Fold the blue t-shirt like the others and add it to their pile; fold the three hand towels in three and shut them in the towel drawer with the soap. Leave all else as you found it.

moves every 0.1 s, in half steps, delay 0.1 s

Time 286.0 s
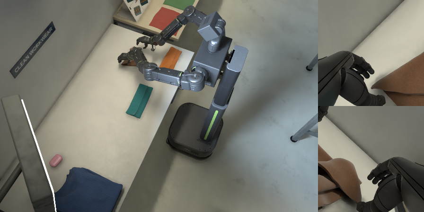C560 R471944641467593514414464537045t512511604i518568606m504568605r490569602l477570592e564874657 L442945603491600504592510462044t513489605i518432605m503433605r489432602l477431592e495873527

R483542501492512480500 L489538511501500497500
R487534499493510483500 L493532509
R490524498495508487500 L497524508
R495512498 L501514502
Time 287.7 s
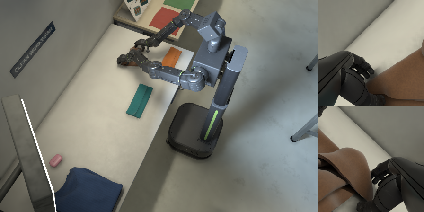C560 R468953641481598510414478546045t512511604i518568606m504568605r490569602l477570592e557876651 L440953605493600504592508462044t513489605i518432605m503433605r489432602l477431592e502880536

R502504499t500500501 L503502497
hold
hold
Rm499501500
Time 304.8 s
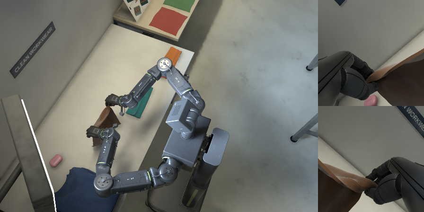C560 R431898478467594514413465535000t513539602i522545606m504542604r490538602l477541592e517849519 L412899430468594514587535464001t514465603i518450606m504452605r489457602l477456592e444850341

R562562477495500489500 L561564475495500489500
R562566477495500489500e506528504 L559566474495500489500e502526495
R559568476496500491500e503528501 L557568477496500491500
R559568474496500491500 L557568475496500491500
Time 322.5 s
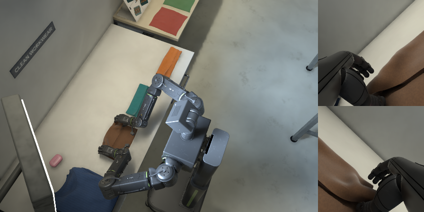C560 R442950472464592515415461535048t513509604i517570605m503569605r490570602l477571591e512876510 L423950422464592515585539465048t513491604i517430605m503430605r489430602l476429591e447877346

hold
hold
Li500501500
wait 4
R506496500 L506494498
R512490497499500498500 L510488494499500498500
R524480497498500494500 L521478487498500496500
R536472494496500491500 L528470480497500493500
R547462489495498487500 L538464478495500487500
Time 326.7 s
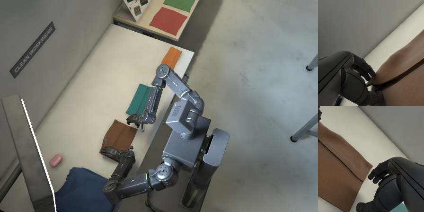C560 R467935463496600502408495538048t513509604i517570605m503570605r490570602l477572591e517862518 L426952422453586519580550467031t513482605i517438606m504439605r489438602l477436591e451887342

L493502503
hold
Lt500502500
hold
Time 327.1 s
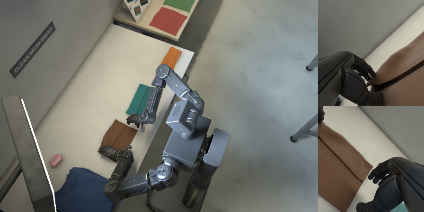C560 R467935463496600502408495538048t513509604i517570605m503570605r490570602l477572591e517862518 L424952423452586519579551467031t513482604i517438606m504439605r489438602l477436591e452887343

Lt500503500
Lt500499500i500504500m500503500r500503500l500504500
Lt500496500i500506500m500505500r500505500l500506500
Li500506500m500505500l500506500
Lt500497500i500506500m500505500r500505500l500506500
Lt500497500i500506500m500505500r500505500l500505500
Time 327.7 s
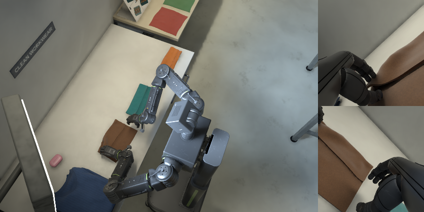C560 R467935463496600502408495538048t513509604i517570605m503570605r490570602l477572591e517862518 L423952423452586519579551467023t513479604i517443606m504443605r489442602l477442591e452887343

Lt500497500i500506500m500505500r500505500l500505500
Lt500497501i500507500m500505500r500505500l500505500
Lt500497501i500507500m500505500r500505500l500505500
Lt500496500i500507499m500505500r500505500l501505500
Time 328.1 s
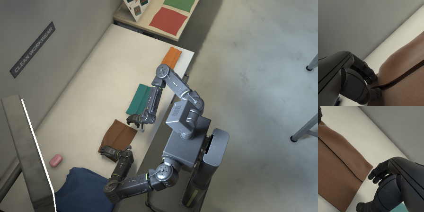C560 R467935463496600502408495538048t513509604i517570605m503570605r490570602l477572591e517862518 L423952423452586520579552467014t513476604i517450606m504448605r489448602l476448591e452887343

Lt500493500i500508499m500506500r500505500l501505500
Lt500493499i500507498m500506499r500505500l500505500
Lt500493500m500506500r500505500l500505500
Lt500492499m500506499r500505500l500505500
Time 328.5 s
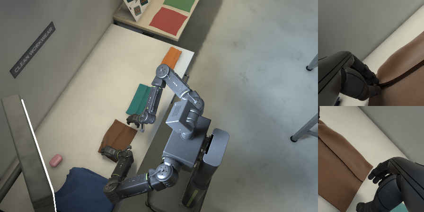C560 R467935463496600502408495538048t513509604i517570605m503570605r490570602l477572591e517862518 L423952423452586520579552467003t513471605i518457606m504455606r489454602l477454592e452887343

Lt500497499i500504499m500506500r500505500l500505500
Lt501491497i500502499m500503498r500505500
Lt501482494i499507497m500504497
Lt502474490i498510495m501506496
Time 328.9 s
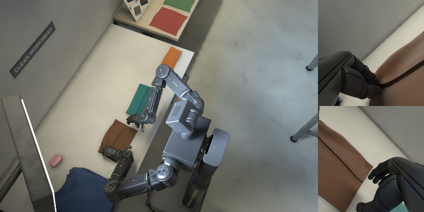C560 R467935463496600502408495538048t513509604i517570605m503570605r490570602l477572591e517862518 L423952423452586520579552467000t513471606i518459605m503458606r489460602l476460592e452887343

Lt503475490i499509496
Lt503477490
hold
hold
L502494499
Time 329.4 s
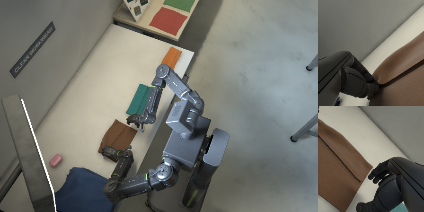C560 R467935463496600502408495538048t513509604i517570605m503570605r490570602l477572591e517862518 L423952423452586520579552467000t511468605i515462604m504458606r489462602l477461592e452887343

L502488499
L498474501498500496500
L496464502500500494500
L494460502500500494500
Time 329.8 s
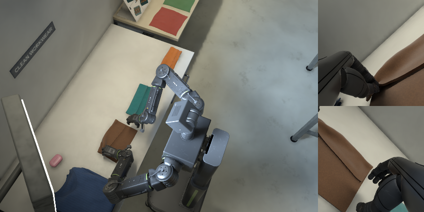C560 R467935463496600502408495538048t513509604i517570605m503570605r490570602l477572591e517862518 L423950423453586519580551467000t511467605i515462604m504458606r489462602l477461592e451887342

L496466502
L499478503498500496500
hold
hold
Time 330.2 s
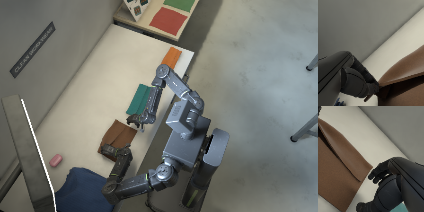C560 R467935463496600502408495538048t513509604i517570605m503570605r490570602l477572591e517862518 L423945424455588519581548467000t510467605i515462604m504458606r489462602l477461592e450884341

L502496499
hold
hold
L502494499
L500488500
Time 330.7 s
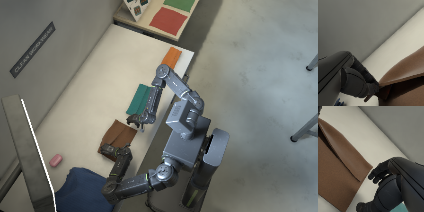C560 R467935463496600502408495538048t513509604i517570605m503570605r490570602l477572591e517862518 L423945424456588519581548467000t510467605i515462604m504458606r489462602l477461592e450883341

L499476503499500498500
L496464506498500496500e490476502
L490454508498500494500e486468503
L486448512498500494500e484462504
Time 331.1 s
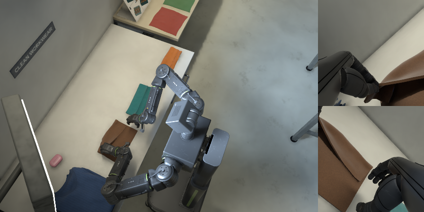C560 R467935463496600502408495538048t513509604i517570605m503570605r490570602l477572591e517862518 L422942424457588518582547467000t510467605i515462604m504458606r489462602l477461592e449882340

L483446516497500493500
L480446519497500493500
L472448522497500493500
L469454525497500493500
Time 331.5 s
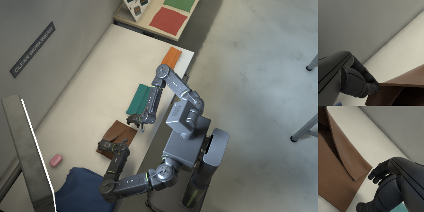C560 R467935463496600502408495538048t513509604i517570605m503570605r490570602l477572591e517862518 L419934426460590517583544466000t510467605i515462604m504458606r489462602l477461592e447876341

L461466527497500493500
L459480526
L459498521
L464510517e495496526
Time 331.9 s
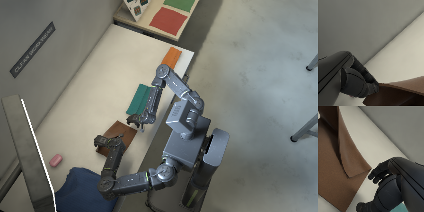C560 R467935463496600502408495538048t513509604i517570605m503570605r490570602l477572591e517862518 L414929430463592515585540465000t510467605i515462604m504458606r489462602l477461592e446872344

L470516512e497502525
L480514508
L490508506
L496504502
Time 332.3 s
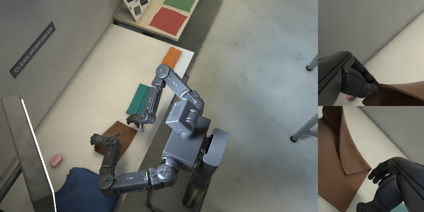C560 R467935463496600502408495538048t513509604i517570605m503570605r490570602l477572591e517862518 L408931433464592515585539465000t510467605i515462604m504458606r489462602l477461592e445872347

hold
hold
hold
L506500498
L510504498501500502500
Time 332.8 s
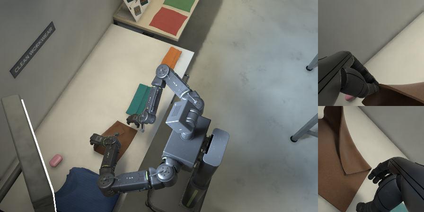C560 R467935463496600502408495538048t513509604i517570605m503570605r490570602l477572591e517862518 L408931433464592515585539465000t510467605i515462604m504458606r489462602l477461592e445872347

L519508494502500504500
L529514492502500506500
L537522489504500509500
L542528487504500509500
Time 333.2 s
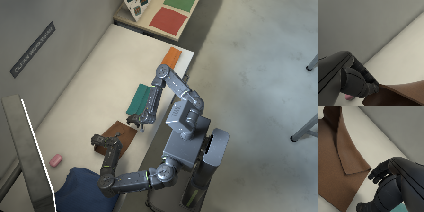C560 R467935463496600502408495538048t513509604i517570605m503570605r490570602l477572591e517862518 L410932433462591516585541465000t510467605i515462604m504458606r489462602l477461592e446874347

L543534485505502511500
L544538482505504511500
L544542480505506511500e513530488
L540542477505508511500
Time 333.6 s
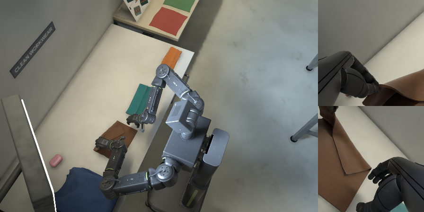C560 R467935463496600502408495538048t513509604i517570605m503570605r490570602l477572591e517862518 L416937431457589518582546466000t510467605i515462604m504458606r489462602l477461592e448879345

L537544479505508511500
L535544479505510511500
L527544481506510509500
L520542479506508509500
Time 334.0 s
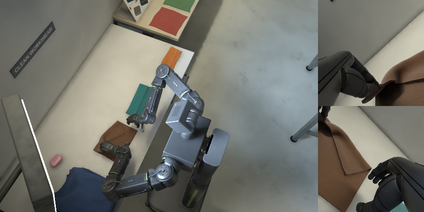C560 R467935463496600502408495538048t513509604i517570605m503570605r490570602l477572591e517862518 L422944428453585522577552464000t510467605i515462604m504458606r489462602l477461592e450884343

L512532482503506507500
L508522488502504506500
L506512493
hold
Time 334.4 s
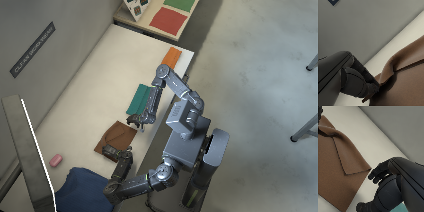C560 R467935463496600502408495538048t513509604i517570605m503570605r490570602l477572591e517862518 L424950425450583526574556462000t510467605i515462604m504458606r489462602l477461592e452887341

hold
hold
hold
R496500500500502500500t500507500i500494500m500495500r500494500l500493500
R485502500498504501500t500512500i500489500m500489500r500489500l500488500 L499498498
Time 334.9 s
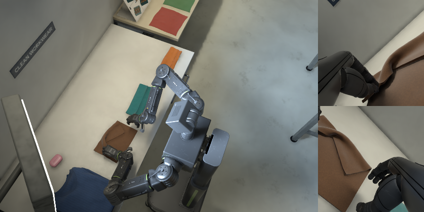C560 R467935463496600502408495538048t513509604i517569605m503570605r490570602l477572591e517862518 L424951425450583526573556462000t510467605i515462604m504458606r489462602l477461592e452888340

R467506503498508501500t500513500i500488500m500488500r500488500l500487500 L499498498499502498500
R450512505499514498500t500510500i500488500m500488500r500488500l500487500
R437518504499520498500t500509500i500489500m500488500r500489500l500492500e462508470 L499498498498502496500e495490504
R432524502499522498500t500508500i500495500m500495500r500495500l500495500e449502460 L497498499498500496500
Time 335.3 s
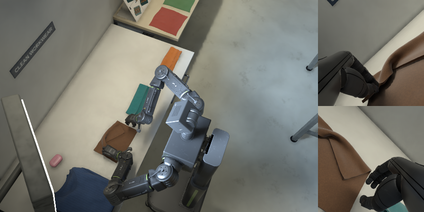C560 R461936463496600502410496542020t513523604i517555605m503555605r489555602l476555592e515863516 L424951425451583526573555461000t510467605i515462604m504458606r489462602l477461592e452888340

R431528496498524501500t500502501i500495500m500495500r500496500l500497500e441498451 L497500497498500496500
R436532491498526501500t500502500m500498500r500498500e441504446 L497502497498500494500
R444536484497526499500m500499500e441508440 L496502495498500494500
R453542480499526498500t501509497i500495498m500497499e445508440 L496502495495500493500
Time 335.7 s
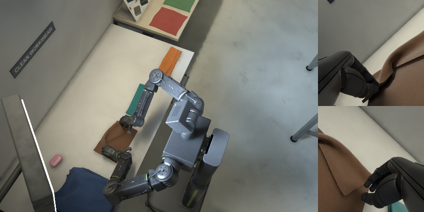C560 R451941463497600501416497554009t513528604i517549606m503549605r489550602l476551592e507864509 L423951424453585526575553460000t510467605i515462604m504458606r489462602l477461592e452886340

R461546479498524496500t500501500i500499500m500499500e452518440 L496502495495500493500
R470548480498520496500t501507498i500496499m500498499 L496504495495500493500
R479542485497516499500t501511496i500494498m500497499 L497504497498500494500
R487530488497510499500t500498501i500502500m500501500 L498504496498500494500
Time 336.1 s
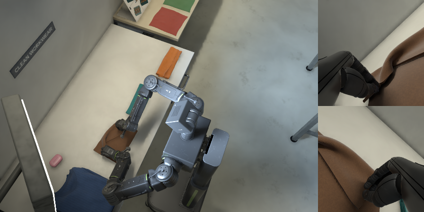C560 R444949460500600500424500564000t513534603i517545605m503547605r490549602l476551592e499866500 L422952424456587524577550459000t510467605i515462604m504458606r489462602l477461592e451885340

R493516492m500502501 L499500498
R498508496
hold
hold
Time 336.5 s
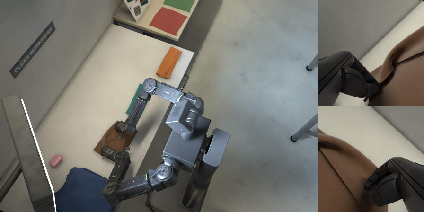C560 R443952458500600499426501567005t513531604i517548605m503548605r490549602l476551592e498869497 L422952423458588523578548459000t510467605i515462604m504458606r489462602l477461592e451884340

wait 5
R503500501
hold
hold
L503500501
L503502501
L502504499
L502504499
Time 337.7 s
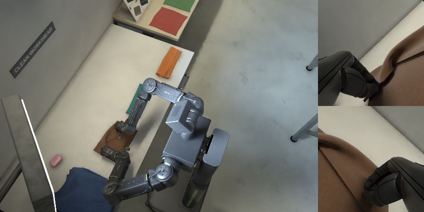C560 R443952459500600499426501567006t513530604i517548605m503549605r490549602l476551592e498870497 L422952423458588523578548459000t510467605i515462604m504458606r489462602l477461592e451885340

L502506499
hold
hold
hold
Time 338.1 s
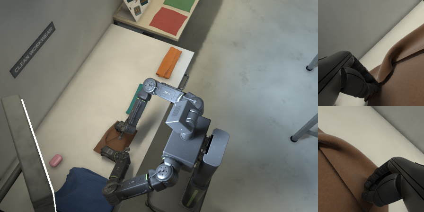C560 R443952459500600499426501567006t513530604i517548605m503549605r490549602l476551592e498870497 L422953423458588523578548459000t510467605i515463604m504458606r489462602l477461592e451885340

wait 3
L503502501
hold
L503504501
R503500501
hold
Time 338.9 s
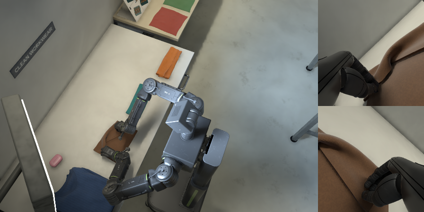C560 R443952459500600499426501567006t513530604i517548605m503549605r490549602l476551592e498870497 L422954423458588523578548459000t510467605i515463604m504458606r489462602l477461592e451885340

L500502500
R500500500
hold
hold
L500504500
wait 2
R503500501
R503500503500496500500 L500502500
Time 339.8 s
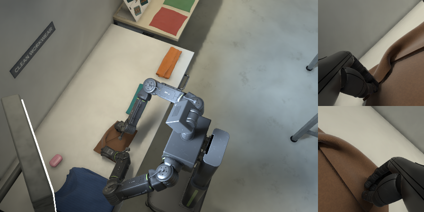C560 R443952459500600499426501567006t513530604i517548605m503549605r490549602l476551592e498870497 L422954423458588523578548459000t509466604i515462604m504457606r489462602l477461592e451886340

R503500507500492500500
R503500514500484500500
R504500520501476502500
R503500524501470502500 L502504499
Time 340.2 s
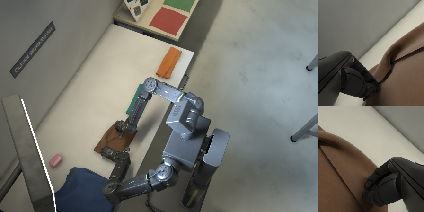C560 R443953460500600499422501563006t513530604i517548605m503549605r490549602l476551592e498869498 L422954423458588523578548459000t509466604i515463604m504457606r489462602l477461592e451886340

R504500526500468500500
R502500527502466499500 L502502499
R502502527502464499500 L500502500m500508496
R502500527500464500500
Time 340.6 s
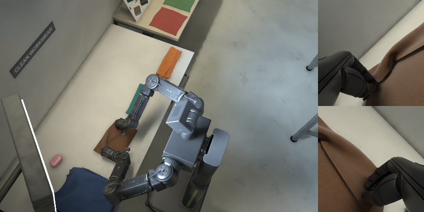C560 R443953464500600500412500548006t513530604i517548605m503549605r490549602l476551592e502868503 L422954423458588523578548459000t509465604i515462604m504457606r489462602l477461592e451886340

R502500525500466500500
R499500524500468500500t499500500 L500504500
R499500520500474500500
R499500513500480500500
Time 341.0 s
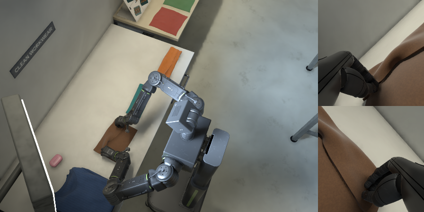C560 R443953468500600500405500531006t513530604i517548605m503549605r490549602l476551592e505865507 L422954424458588523578548459000t509465604i515462604m504457606r489462602l477461592e451886340

R499500509500488500500 L500502500
hold
hold
L500504500
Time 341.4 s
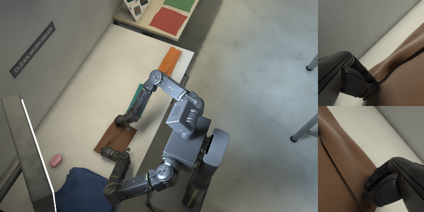C560 R443953469500600500403500524006t513530604i517548605m503548605r490549602l476551592e507864509 L422954424458588523578548459000t509465604i515462604m504457606r489462602l477461592e451886340

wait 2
Rt499499501i501501501 L500502500
R501500502
R502502504500498500500
R503500507
R503500512500496500500
R504500516498494501500
